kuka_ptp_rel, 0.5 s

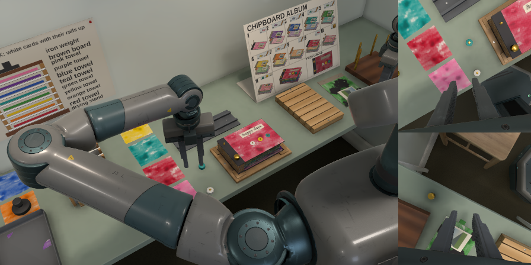R joints 89 71 -90 100 -90 89 -2, 554 -498 92, -1 1 -100, -50 86 1, 32. L joints 107 52 -103 132 -82 83 -114, 456 233 147, 1 -1 -100, -20 -98 1, 32. Torso joints 626. Camera -183 380 966, 66 -18 -73, -33 -94 -7

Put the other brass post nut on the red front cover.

R: PTP_REL {A1 -4.37, A2 -0.47, A3 -1.52, A4 -13.09, A5 -0.65, A6 -6.00, A7 4.60}
L: PTP_REL {A1 3.66, A2 9.71, A3 -1.05, A4 0.02, A5 1.59, A6 3.85, A7 24.70}
